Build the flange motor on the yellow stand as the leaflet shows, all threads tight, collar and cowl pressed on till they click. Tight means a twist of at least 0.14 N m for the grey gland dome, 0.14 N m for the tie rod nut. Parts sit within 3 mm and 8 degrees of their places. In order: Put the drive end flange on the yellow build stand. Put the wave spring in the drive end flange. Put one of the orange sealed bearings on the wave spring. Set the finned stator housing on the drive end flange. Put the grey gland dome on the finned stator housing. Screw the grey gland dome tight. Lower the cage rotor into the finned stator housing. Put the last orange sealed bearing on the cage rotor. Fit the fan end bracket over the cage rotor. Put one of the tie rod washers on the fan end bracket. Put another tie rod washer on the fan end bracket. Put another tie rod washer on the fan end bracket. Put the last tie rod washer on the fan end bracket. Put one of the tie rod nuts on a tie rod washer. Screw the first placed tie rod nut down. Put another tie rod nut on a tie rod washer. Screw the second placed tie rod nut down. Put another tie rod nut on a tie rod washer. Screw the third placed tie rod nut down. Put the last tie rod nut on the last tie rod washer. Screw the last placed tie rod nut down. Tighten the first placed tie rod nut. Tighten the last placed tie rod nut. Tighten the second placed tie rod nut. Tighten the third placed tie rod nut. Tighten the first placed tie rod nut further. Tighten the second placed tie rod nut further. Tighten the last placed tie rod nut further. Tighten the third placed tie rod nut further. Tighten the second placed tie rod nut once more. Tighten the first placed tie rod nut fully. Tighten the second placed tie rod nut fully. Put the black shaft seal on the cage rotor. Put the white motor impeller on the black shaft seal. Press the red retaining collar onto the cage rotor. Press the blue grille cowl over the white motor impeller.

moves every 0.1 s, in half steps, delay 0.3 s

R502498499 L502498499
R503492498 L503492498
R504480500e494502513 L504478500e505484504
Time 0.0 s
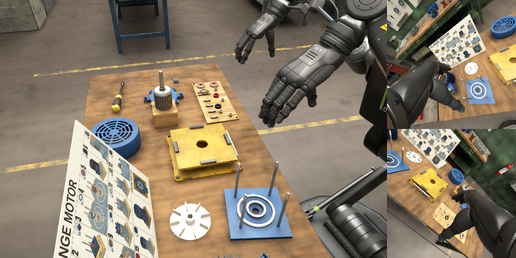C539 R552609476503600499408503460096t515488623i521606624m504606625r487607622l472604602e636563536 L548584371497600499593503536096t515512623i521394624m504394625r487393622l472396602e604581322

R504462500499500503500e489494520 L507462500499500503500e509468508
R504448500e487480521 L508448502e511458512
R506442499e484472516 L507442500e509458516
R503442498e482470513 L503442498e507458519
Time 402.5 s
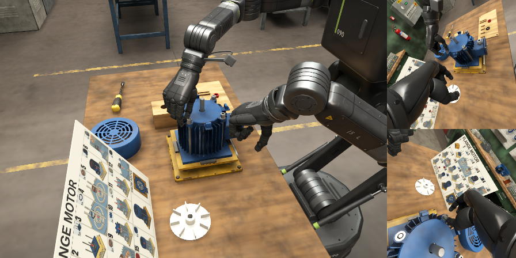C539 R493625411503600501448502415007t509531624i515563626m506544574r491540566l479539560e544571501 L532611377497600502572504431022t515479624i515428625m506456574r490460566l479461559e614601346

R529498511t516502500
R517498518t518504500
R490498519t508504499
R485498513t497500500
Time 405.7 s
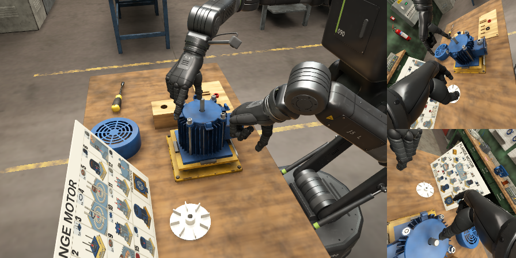C539 R495614413504600501448503415071t515488623i515605624m506544574r491540566l479539560e543565504 L532611376497600502572504431022t515479624i515428625m506456574r490460566l479461559e614601346

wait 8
R502506503501498502500t500509502i499491502
R502514503503494505500t500514502i499485502
R501518502503492505500t500515500i500484498
R501516502503492505500t500511496i500489494
R499518503503492505500t500509490i500490486
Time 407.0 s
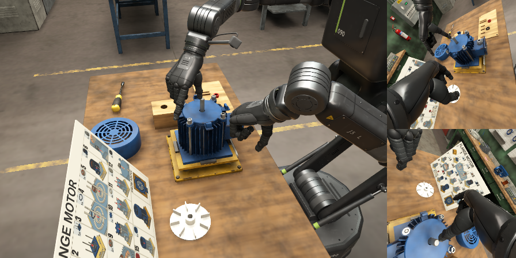C539 R495615413503600501449503414065t515492624i515601625m506544574r491540566l479539560e543566504 L532611376497600502572504431022t515479624i515428625m506456574r490460566l479461559e614601346

R500520504503490505500t501511483i501489485
R500522504503492505500t501509486i502490489
R503520505501492506500t501511491i502490495
R503520505501492506500t501511497i501491499
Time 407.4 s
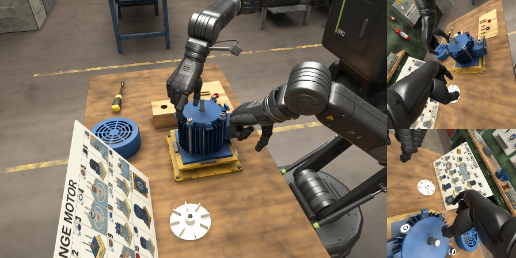C539 R495619413500600504453503412042t515507621i515584619m506544574r491540566l479539560e543567504 L532611376497600502572504431022t515479624i515428625m506456574r490460566l479461559e614601346

R501518506503492505500t501511499i500495500
R500518504503492505500t501508500i501495500
R501516502502492503500t499497499i500497499
R503510501t500503498i502491496m500500498r500500498l500500498
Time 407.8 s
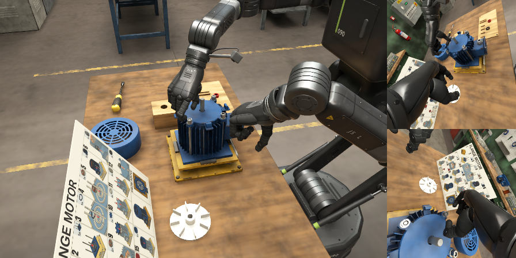C539 R494624413495600505459503409019t517522607i517569608m506544574r491540566l479539560e543570504 L532611376497600502572504431022t515479624i515428625m506456574r490460566l479461559e614601346

Rt500499500i500498500m500500501r499500500l501500500
R502498503499500503500t501502500i500500501m500500501
Rt500500501i499501502m500500501r500500501l500500501
R502496503t500508497i501493497m500500498r500500499l500500499
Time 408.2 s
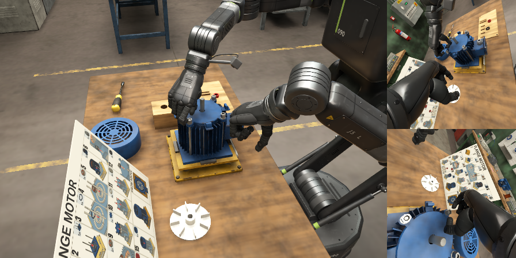C539 R494627413493600507463503407014t517525606i518565607m506544574r491540565l479539559e543572504 L532611376497600502572504431022t515479624i515428625m506456574r490460566l479461559e614601346

R501498502t500502500i500501500m500500499r500500501l500500501e501494497
R501504502500502500500m500500501r500500501l501500500
R501510502500504500500m500500501r500500501l500500501
R504508502500506500500
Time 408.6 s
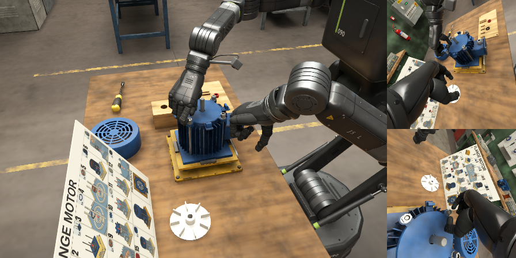C539 R494627413492599506463503407009t517529606i518563607m506543574r490540565l479539559e543572504 L532611376497600502572504431022t515479624i515428625m506456574r490460566l479461559e614601346

R504502502500508500500
hold
hold
hold
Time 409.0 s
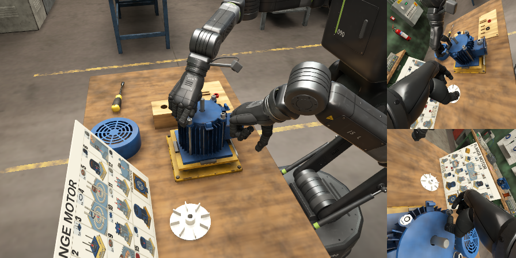C539 R494629413492599507461503408010t517529606i518565607m506543574r490540566l479539560e543572504 L532611376497600502572504431022t515479624i515428625m506456574r490460566l479461559e614601346

hold
hold
R501500502
R502500503
R502500503
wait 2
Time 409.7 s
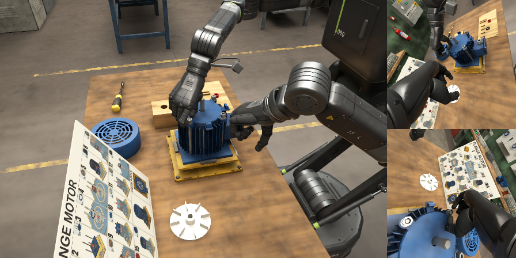C539 R494629413492599507459503409010t517529606i518565607m506543574r490540566l478539560e543571504 L532611376497600502572504431022t515479624i515428625m506456574r490460566l479461559e614601346

hold
hold
hold
hold
R499498503
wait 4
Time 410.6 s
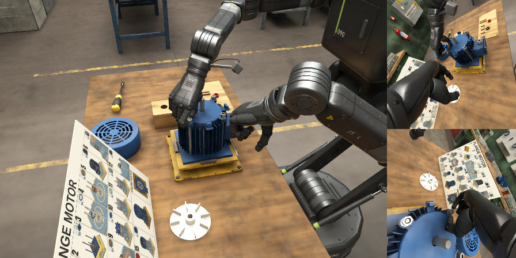C539 R494630413492599507459503409010t517529606i518565607m506543574r490540566l478539560e543572504 L532611376497600502572504431022t515479624i515428625m506456574r490460566l479461559e614601346

R504498502
hold
R504498502
hold
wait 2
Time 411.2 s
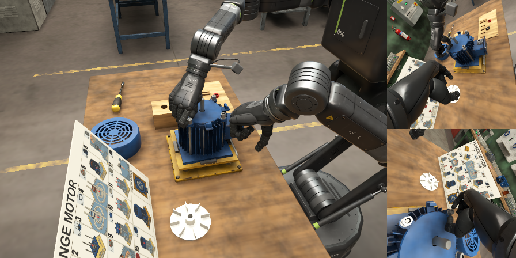C539 R494630413492599507459503409010t517529606i518565607m506543574r490540566l478539560e543572504 L532611376497600502572504431022t515479624i515428625m506456574r490460566l479461559e614601346

hold
R501496502500502500500t500505500i500496500
R501498502
R503498501500502500500i500495500
Rt500500499i500499499r500500499l500500499
Rt501502499i501498499m500500497r500500497l501500497
Ri501498498
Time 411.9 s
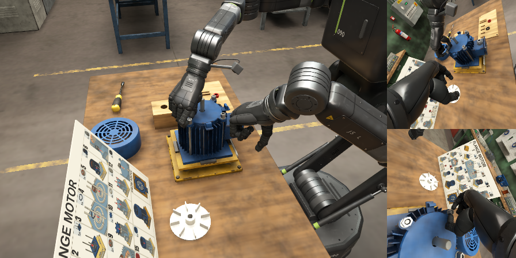C539 R494630413492599507458503409005t517533606i518562608m506543574r490540566l478539560e543572504 L532611376497600502572504431022t515479624i515428625m506456574r490460566l479461559e614601346

Rt500503499i500497499m500500497r500500497l501501497
Rt500503499i500497500m500500497r500500497l501501497
Rt500503499i500497500m500500497
R502498503500502500500t501504498i501496499m500500497r500500497l500500498
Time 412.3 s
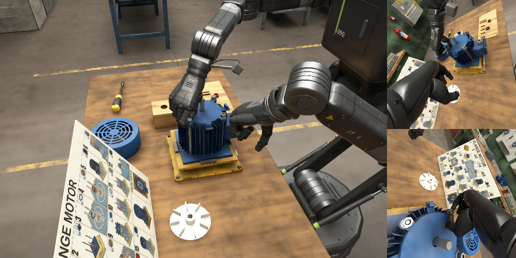C539 R494630413492599507458503409002t518534606i519560606m506543571r490540563l479539557e543572503 L532611376497600502572504431022t515479624i515428625m506456574r490460566l479461559e614601346

R502498503500504500500t501506498i501496498m500500497r500500497l500500498
R502498503500506500500i501495498m500500497l500500498
R502498503500508500500t501506497i501494497m500500497r500501498l500501498
R502498503500506500500m500500497r500501498l500501498
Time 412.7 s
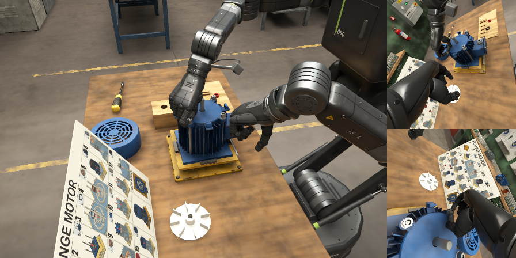C539 R494630413493599507457503410001t518535606i519559607m506543567r490540560l479540554e543571503 L532611376497600502572504431022t515479624i515428625m506456574r490460566l479461559e614601346

R504498502500504500500m500501498
Rr500501499l500501499
hold
hold
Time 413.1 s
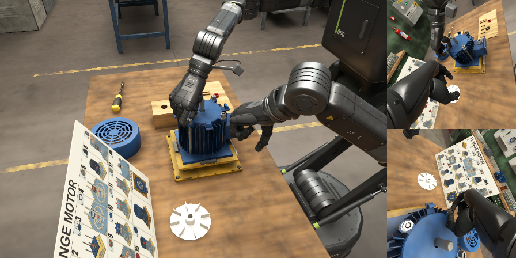C539 R494630413493599507453503412001t518535606i519559607m506543564r490541557l478541552e543571503 L532611376497600502572504431022t515479624i515428625m506456574r490460566l479461559e614601346

R502498503500504500500t501509496i501492496m500501499r499501499
R502500503500506500500i501491496
R503500501500506500500r499502499
R501500502500506500500
hold
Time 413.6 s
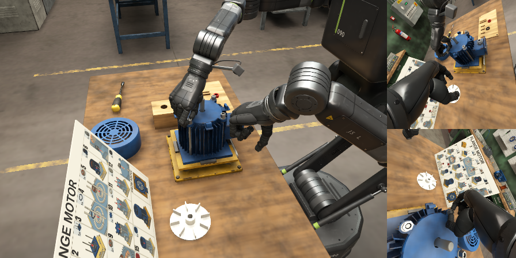C539 R494630413493599507451503413002t517535606i518559607m506545563r490542556l478542551e543571503 L532611376497600502572504431022t515479624i515428625m506456574r490460566l479461559e614601346

R501500502500502500500
hold
hold
R502500503500504500500t502512494i502489494
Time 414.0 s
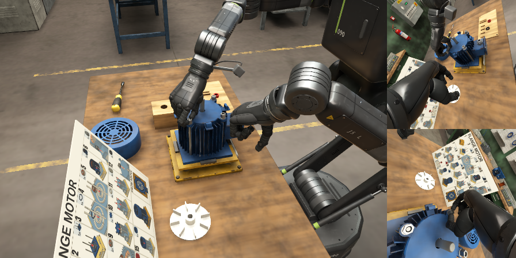C539 R494630413493599508449503414002t517535606i518559607m506545562r489543556l478542551e544571503 L532611376497600502572504431022t515479624i515428625m506456574r490460566l479461559e614601346

R504500502500506500500
R502500503500508500500
R502500503500508500500
hold
hold
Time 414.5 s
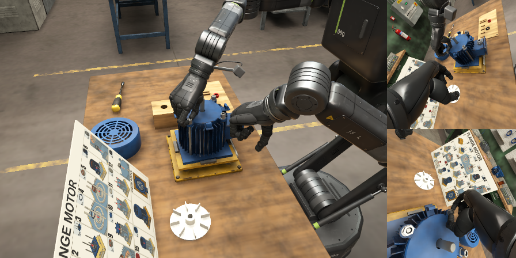C539 R494630413494600508446503416002t517535606i518559607m506545562r489543556l478542551e544570503 L532611376497600502572504431022t515479624i515428625m506456574r490460566l479461559e614601346

hold
R502500503500510500500t502514493i503487492
R504500502500522500500i503486492
R502502503500528500500
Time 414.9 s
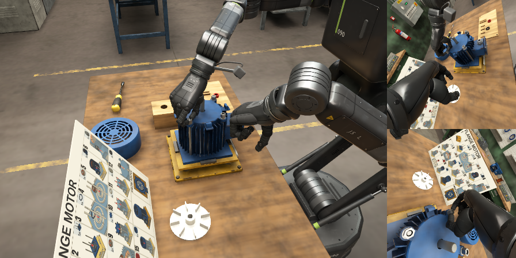C539 R494630413494600508443503418002t517535606i518559607m506545562r489543556l478542551e544570503 L532611376497600502572504431022t515479624i515428625m506456574r490460566l479461559e614601346

R502502503500528500500e504508484
R502500503500528500500e505518485
R502500503500528500500e505522481
R501502502502528499500t503515492e509522476
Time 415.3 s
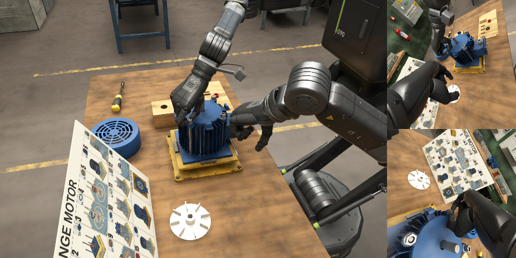C539 R494630413495600508432503426002t516535606i518559607m506545562r489543556l478542551e544570501 L532611376497600502572504431022t515479624i515428625m506456574r490460566l479461559e614601346

R501502502502528499500e510522473
R502502503500528500500
R504502502500528500500t503515491i502489494
R504502502500528500500
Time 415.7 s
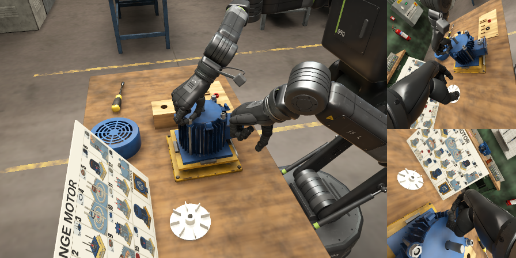C539 R494630414497599510419503441000t516536606i519556606m506545562r490544556l478542551e545573497 L532611376497600502572504431022t515479624i515428625m506456574r490460566l478461559e614601346

R504502500500528500500
R504504500500528500500t504514492i501488494
R504504500500528500500
R504508500500528500500
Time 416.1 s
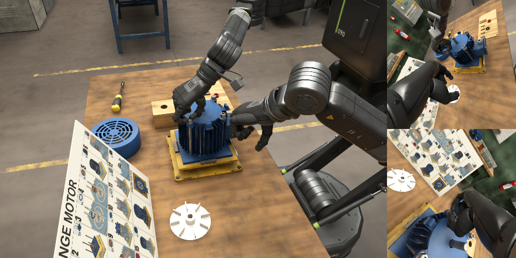C539 R494629414499600510409503458000t515537605i521556606m506545562r489544556l478542551e547574493 L532611377497600502572504431022t515479624i515428625m506456574r490460566l479461559e614601346

R507510496500526500500t505514493
R509510495502526499500t503510496i502490494
R510510497502526499500i502490495
R510510497500526500500t503507498i502492497m500500501
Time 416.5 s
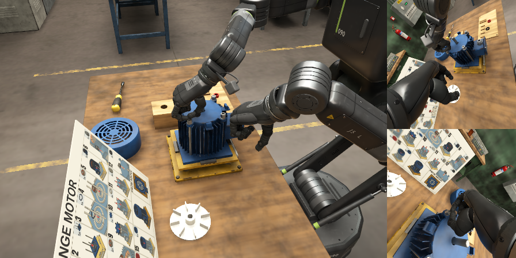C539 R494629415500600509403502477000t516542602i519553605m506545562r489544556l478542551e549574488 L532611377497600502572504431022t515479624i515428625m506456574r490460566l479461559e614601346

R510510497499526498500t503504500i501494499m500499502r500499501
R509510495499526498500t502501501i499497500m500499503r500499502l501499502
R509510492502526499500t501502500i497496499m500499503r500498503
R507510496502526499500t502502500
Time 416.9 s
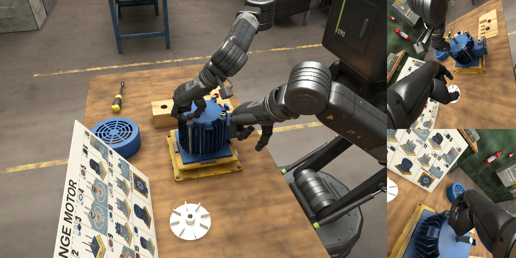C539 R494628415502600510400502494000t517543602i521553605m506545562r489544556l478542551e552574483 L532611377497600502572504431022t515479624i515428625m506456574r490460566l479461559e614601346

R509510499500518500500t502500504i499502502m500499509r501498509l500498507
hold
Ri499501501
Rt502498502i500495498m500501501r500500501l500500501
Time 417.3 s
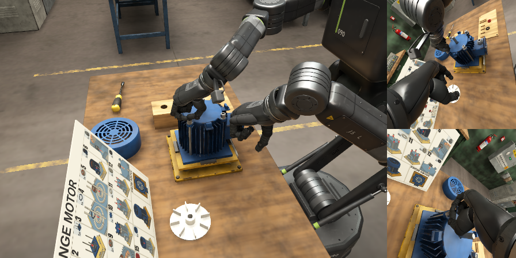C539 R494628415504599509401502513000t516543602i520554606m506544566r490542558l479541553e558574475 L532611376497600502572504431022t515479624i515428625m506456574r490460566l479461559e614601346

R505510501501500497500t502503499i501489494m500500497r500500497l501501498
Rt503508496i503485491
Rm500500497r500500497l501501497
R507508500m500500497r500500497
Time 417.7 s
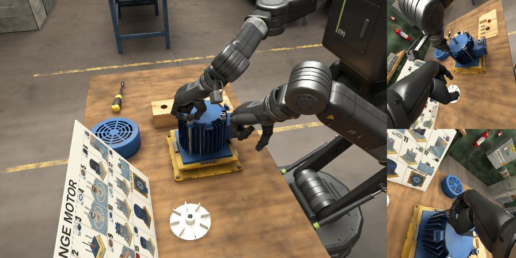C539 R494628415503600509401502516000t516545602i518556608m506543574r490540566l478539559e558574474 L532611376497600502572504431022t515479624i515428625m506456574r490460566l479461559e614601346

Rl500500498
R505502501t502502499i502491494m500500499r499500500l501500500
R505496501t501492503i500501498m500500502r500500502l500500502
R507492500t501486503i499509500r500500504l500500503
R507490500t500485504m500500502r500501503l500500502
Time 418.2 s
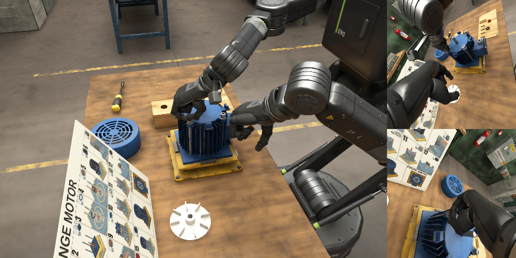C539 R494629415504600509401502517000t517545602i519556607m507543569r491540561l479540556e558574473 L532611376497600502572504431022t515479624i515428625m506456574r490460566l479461559e614601346

R507488500t501486504i499508502m500500502r500500502l500500502
R502488503t500493503m500500502r500500501l500499501
R500492504t500498501m500500503
hold
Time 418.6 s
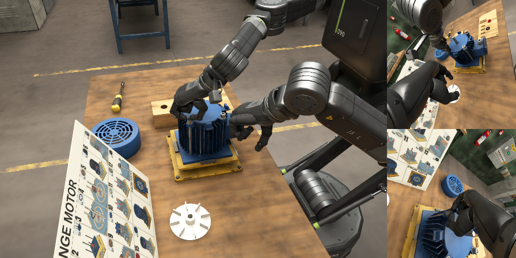C539 R495628414505599509401503516006t517532605i518563607m507543571r490541565l479540558e558573474 L532611376497600502572504431022t515479624i515428625m506456574r490460566l479461559e614601346

hold
hold
Rt500501500
hold
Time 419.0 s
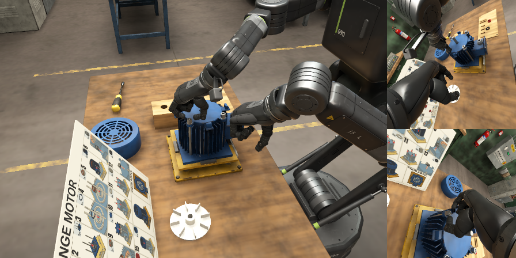C539 R495627415505599509401503516011t518528607i518565608m507543574r490540566l479539559e558573474 L532611376497600502572504431022t515479624i515428625m506456574r490460566l479461559e614601346

hold
R502498503500490500500
R502500503500480500500
R503500505498474501500
R503500505498474501500
R502498503500474500500
R500498500500474500500
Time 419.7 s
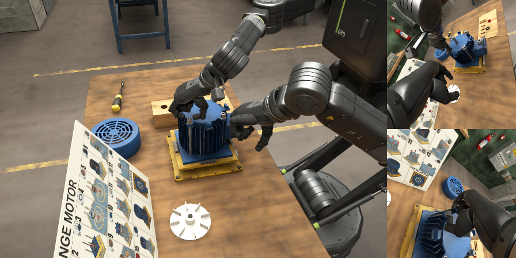C539 R495627414504599510401503510010t518529607i518565608m507543574r490540566l479539559e556573477 L532611376497600502572504431022t515479624i515428625m506456574r490460566l479461559e614601346

R500496500500472500500
R501498502500472500500
R502498503500474500500
R502498503497474499500
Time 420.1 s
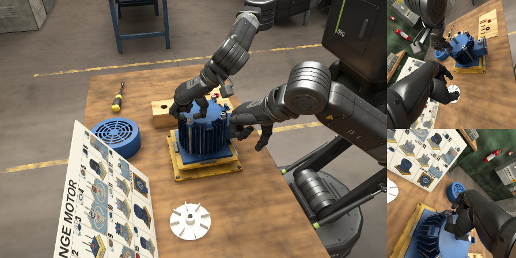C539 R494627414502599510401503488010t518529607i518565608m507543574r490540566l479539559e550574486 L532611376497600502572504431022t515479624i515428625m506456574r490460566l479461559e614601346

R502496503497472499500
R500498504500472500500
R502500503500474500500
R503500501500474500500
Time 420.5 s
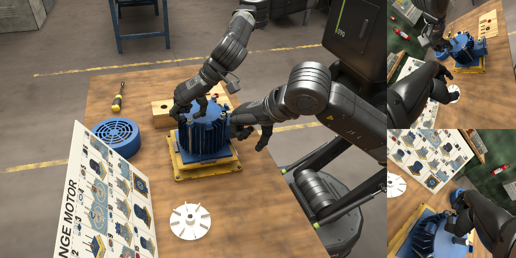C539 R495627414500599510404503472010t518529607i518565608m507543574r490540566l479539559e548574490 L532611376497600502572504431022t515479624i515428625m506456574r490460566l479461559e614601346

R501498502500474500500
R503498501500472500500
R502500503497472499500
R502500503497472499500
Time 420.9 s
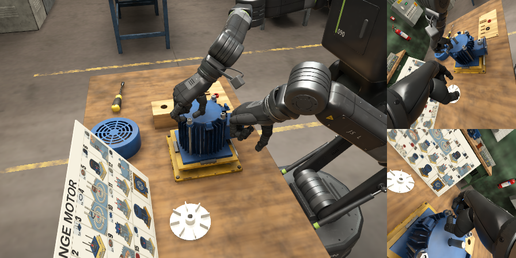C539 R494627414498599510411503454010t518529607i518565608m507543574r490540566l479539559e546575495 L532611376497600502572504431022t515479624i515428625m506456574r490460566l479461559e614601346

R502498503500474500500
R501498502500474500500
R501498502500472500500
R501498502500472500500
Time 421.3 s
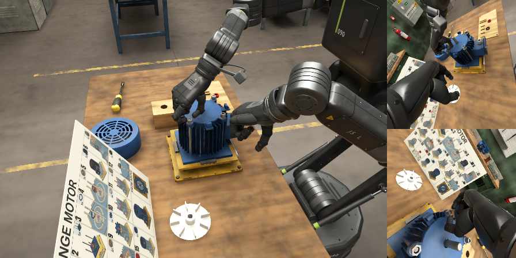C539 R494628414496600509422503437010t518529607i518565608m507543574r490540566l479539559e545576500 L532611376497600502572504431022t515479624i515428625m506456574r490460566l479461559e614601346

R501498502500474500500
R501500502497474499500
R502500503497476499500
R502498503500478500500
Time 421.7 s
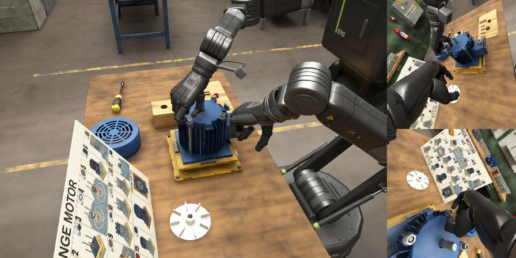C539 R494628414495599509436503423010t518529607i518565608m507543574r490540566l479539559e544577502 L532611376497600502572504431022t515479624i515428625m506456574r490460566l479461559e614601346

R502498503500486500500
hold
hold
R501496502
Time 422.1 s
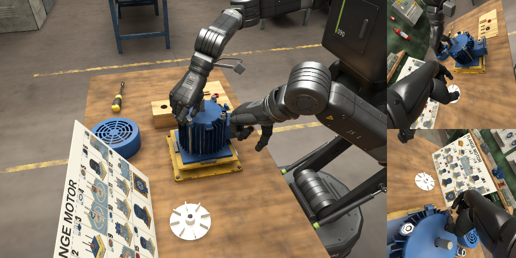C539 R494628414494600507450503413010t518529607i518565608m507543574r490540566l479539559e544579504 L532611376497600502572504431022t515479624i515428625m506456574r490460566l479461559e614601346

hold
R503498501e500492496
R504504502500502500500
R504510502501504502500
R502510503500506500500
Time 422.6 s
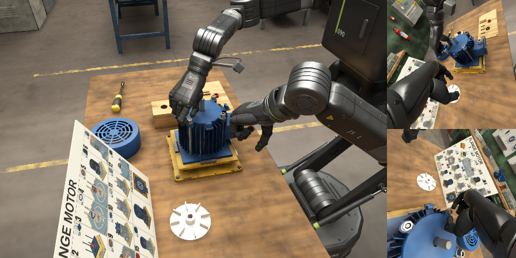C539 R494628413494600507452503412010t518529607i518565608m507543574r490540566l479539559e544579504 L532611376497600502572504431022t515479624i515428625m506456574r490460566l479461559e614601346

R502504503500508500500
hold
hold
R501496502
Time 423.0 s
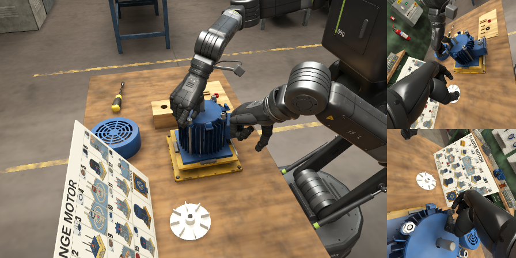C539 R495630414494600507450503414010t518529607i518565608m507543574r490540566l479539559e544579504 L532611376497600502572504431022t515479624i515428625m506456574r490460566l479461559e614601346

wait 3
R502498503500502500500t500505500i500495500
R500498504
hold
R502496503498502501500t500499499i500499499
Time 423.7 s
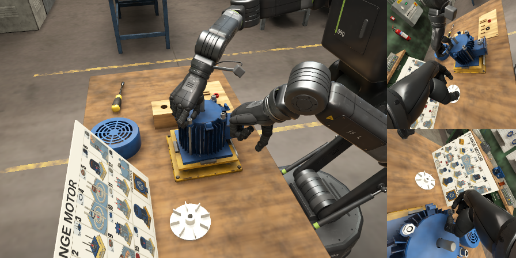C539 R494630414494600507448503415010t518529607i518565608m507543574r490540566l479539559e544579504 L532611376497600502572504431022t515479624i515428625m506456574r490460566l479461559e614601346

Rt500501498i501497498m500500498r500500498l500500498
Rt500502498i501496498m500500497r500500497l501500497
Ri501495498m500500497
Rt500503499m500500497r500500497l501501497
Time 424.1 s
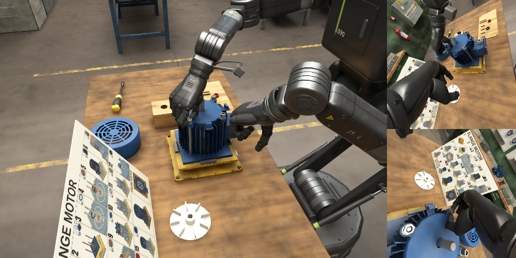C539 R494630414494600507447503415004t518533606i518561608m507543574r490540566l479539559e544579504 L532611376497600502572504431022t515479624i515428625m506456574r490460566l479461559e614601346

Rt501503499i501495498m500500497r500500497
R502498503500502500500t501504498i501494497m500500497l500500498
R502498503500506500500m500500497r500500497l500500498
R502498503500508500500t500505498i501493497m500500497l500500498
R502498503500506500500m500500497r499501497l500501498
